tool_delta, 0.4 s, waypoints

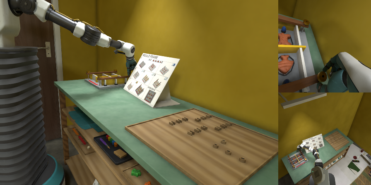R -66 249 1436, 1 100 0, 16 0 99, 19, tips 15 23 124, 15 70 125, 7 43 74, -10 40 66, -21 39 59. Base. Camera 1126, 1 27 96, 100 -5 0

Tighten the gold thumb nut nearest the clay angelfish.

R501499501501500510491t500508500i499498500m500500500r500500500l499500500 B500500500
